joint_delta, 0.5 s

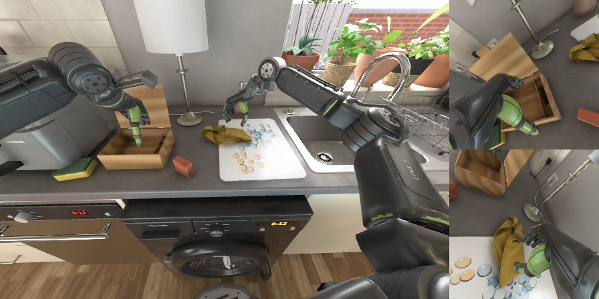R joints 96 43 -78 74 97 -70 -11, 604 -211 89, 0 0 -100, 74 67 0, 49, tips 15 15 124, 21 79 125, 4 79 125, -12 80 122, -27 82 109. L joints 106 33 -82 94 73 -85 56, 557 112 131, 0 0 -100, -100 7 0, 96, tips 15 12 123, 21 -106 124, 4 -106 125, -13 -107 122, -28 -103 103. Torso joints 320. Base. Head -16 40. Camera 105 -24 388, 73 -21 -64, -28 -96 0

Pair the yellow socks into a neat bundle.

R467499523414617438216501t500500500i500500500m500500500r500500500l500500500 L504498502497503497497500t500500500i500500500m500500500r500499500l500498500 T496 B500500500 E500500
